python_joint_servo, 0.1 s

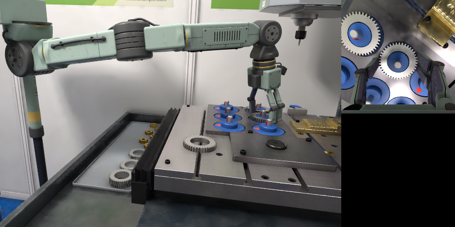R joints 18 101 -94 44 -77 84 -11, 949 69 880, 15 11 -98, 59 -81 0, 81. Torso joints 604. Base. Camera 775 -747 1111, -14 95 -29, 99 16 4
arm.servo_j([0.322, 1.755, -1.647, 0.761, -1.353, 1.472, -0.189])
arm.gripper.move(0.081)
torso.move(0.604)
base.move(0.000, 0.000, 0.000)

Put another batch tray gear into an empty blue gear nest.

arm.servo_j([0.327, 1.756, -1.647, 0.771, -1.352, 1.471, -0.184])
arm.gripper.move(0.091)
